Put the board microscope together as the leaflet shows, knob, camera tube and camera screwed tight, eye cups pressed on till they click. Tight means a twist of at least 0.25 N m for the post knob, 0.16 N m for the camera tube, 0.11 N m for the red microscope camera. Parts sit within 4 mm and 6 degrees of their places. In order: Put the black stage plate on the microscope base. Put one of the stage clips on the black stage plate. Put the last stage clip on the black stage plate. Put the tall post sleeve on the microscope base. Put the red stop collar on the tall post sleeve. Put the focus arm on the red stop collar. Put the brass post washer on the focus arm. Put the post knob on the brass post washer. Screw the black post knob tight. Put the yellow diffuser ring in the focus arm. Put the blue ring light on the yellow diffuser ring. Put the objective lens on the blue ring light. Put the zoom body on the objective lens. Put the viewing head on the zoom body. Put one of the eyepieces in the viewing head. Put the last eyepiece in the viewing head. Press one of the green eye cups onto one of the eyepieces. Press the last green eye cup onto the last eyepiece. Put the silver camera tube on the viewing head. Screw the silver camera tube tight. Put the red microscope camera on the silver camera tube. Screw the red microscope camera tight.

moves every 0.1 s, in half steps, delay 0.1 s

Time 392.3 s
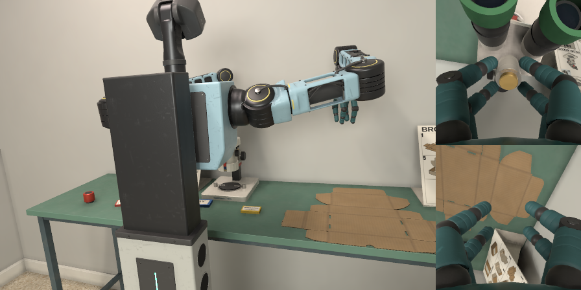C512 R609543527500600500505500600040t519472631i519528631m481528631r481472631e593507454 L504552577500600501401500517024t519520631i519480631m481480631r481520631e430510560

L496498499499370498500
L497498499499370498500e501494497
L497498499501370497500
L497498499501372497500
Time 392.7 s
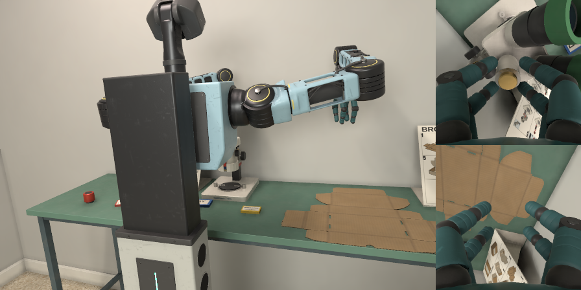C512 R609543527500600500505500600040t519472631i519528631m481528631r481472631e593507454 L504552577500600501425500433024t519520631i519480631m481480631r481520631e430509560

L497498497501372497500
L497500497499370498500e504492499
L497500499499370498500
L497498499499370498500
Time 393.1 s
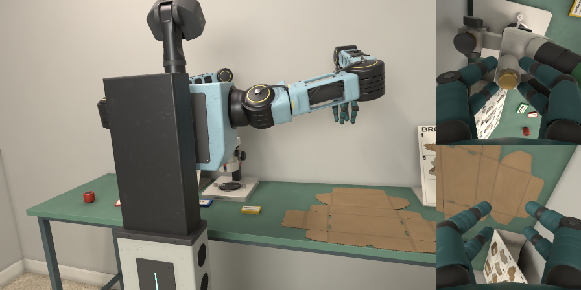C512 R609542527500600500505500600040t519472631i519528631m481528631r481472631e593507454 L504552577500600501496501400024t519520631i519480631m481480631r481520631e430508560

L497498499501372497500
L497498497501372497500e499492498
L497500499501374497500
L497500499499384498500
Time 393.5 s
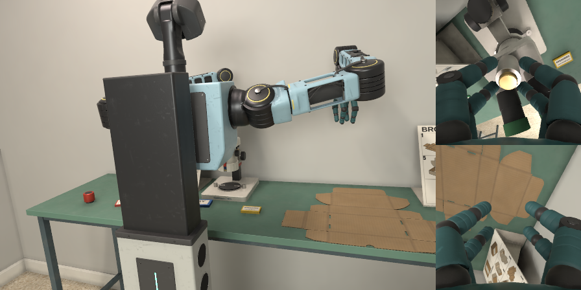C512 R609543527500600500505500600040t519472631i519528631m481528631r481472631e593507454 L504552577500600501569501427024t519520631i519480631m481480631r481520631e429507560

L496498499499400498500t500496500i500504500m500504500r500496500
L495498497499436498500
L497498497500470500500t500496500i500504500m500504500r500496500
Lt500495500i500504500m500504500r500496500
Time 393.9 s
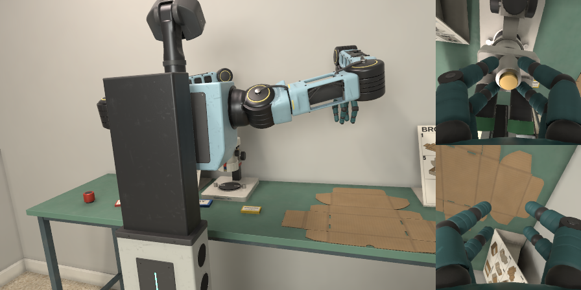C512 R609543527500600500505500600040t519472631i519528631m481528631r481472631e593507454 L504552577500600501598500481019t519518631i519482631m481482631r481518631e429507560

L497500499i500504500m500504500r500496500
Lt500495500i500504500m500504500r500496500
Lt500501500i500504500m500504500r500496500
Lt500501500i500504500m500505500r500496500
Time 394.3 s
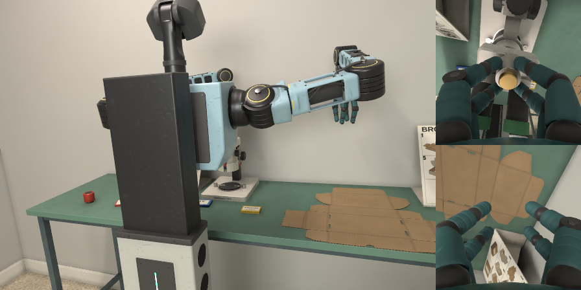C512 R609543527500600500505500600040t519472631i519528631m481528631r481472631e593507454 L504552577500600501599500484011t519513631i519486631m481486631r481514631e429507560

Lt500497499i500503499m500503499r500497499
Lt500491497i500508496m500508496r500491496
Lt500489496i500512495m500511495r500487494
Lm500511495
L497498497500504500500m500511495
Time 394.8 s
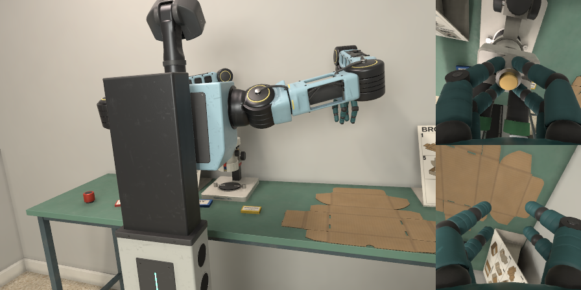C512 R609543527500600500505500600040t519472631i519528631m481528631r481472631e593507454 L504552577500600501599500484006t519511630i519489630m481489630r481511630e429507560

L497498497500532500500t499494497
L497498497500564500500e502498499
L497498499500596500500
L497498499500618500500t499493498i500511495m500511495r500488495
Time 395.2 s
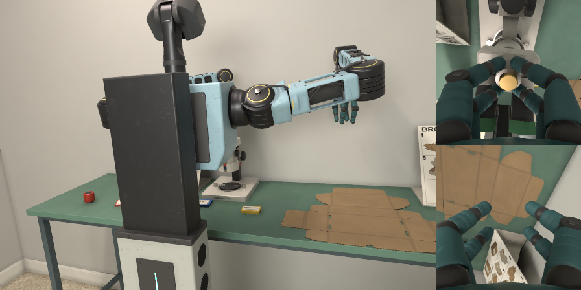C512 R609543527500600500505500600040t519472631i519528631m481528631r481472631e593507454 L504552577500600501595500468004t519510630i519489630m481490630r481511630e429507560

L497498499500628500500t500492497i500513494m500513494r500486494
L497498499501632502500t500491496i500515493m500515493r500484493
L495498497501632502500t499490496i500516492m500516492r500484492e502502499
L495498497501632502500t499491496
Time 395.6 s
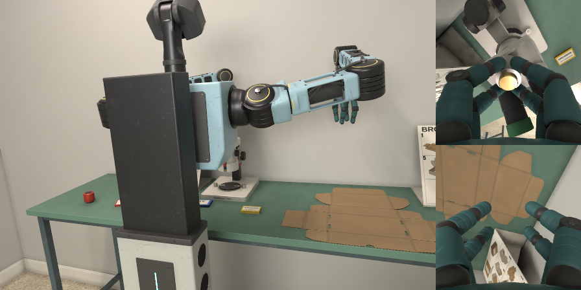C512 R609543527500600500505500600040t519472631i519528631m481528631r481472631e593507454 L504552577500600501547501412004t519509630i519489630m481490630r481510630e430508560

L497498499500632500500
L497498499500634500500
L497498499501634502500e504502499
L497498497501632502500
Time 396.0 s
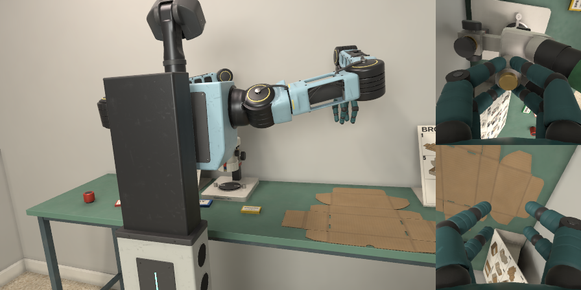C512 R609543527500600500505500600040t519472631i519528631m481528631r481472631e593507454 L504552577501600501468501405003t519509630i519490630m481490630r481510630e429509560

L497498499501632502500
L496498499501632502500
L496498499501634502500e504500499
L497498497501632502500
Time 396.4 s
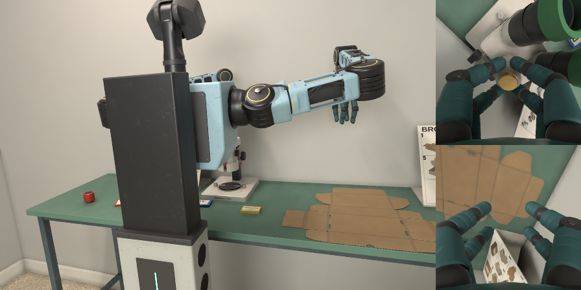C512 R609543527500600500505500600040t519472631i519528631m481528631r481472631e593507454 L504552577500600501409501459003t519509630i519490630m481490630r481510630e430510560

L497498497501632502500
L497498499501630502500
L496498499501620502500t499495498i500510496m500509496r500490496
L496496499501602502500t498495498i500512495m500509496r500489495
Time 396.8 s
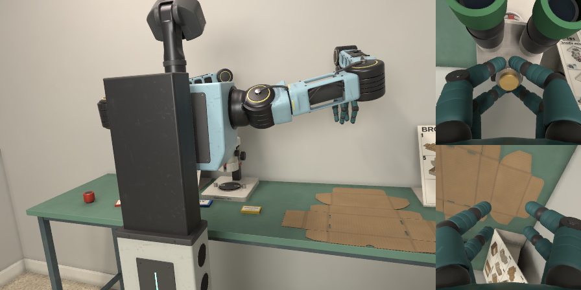C512 R609543527500600500505500600040t519472631i519528631m481528631r481472631e593507454 L504552577500600501407500538001t520507629i519490630m481493629r481509629e430510560

L495496497500566500500t498494498i500514494m500510496r500487495e502496499
L495496497500534500500t498493497i500517492m500511494r500485493
Li500518492m500510494r500484492
hold
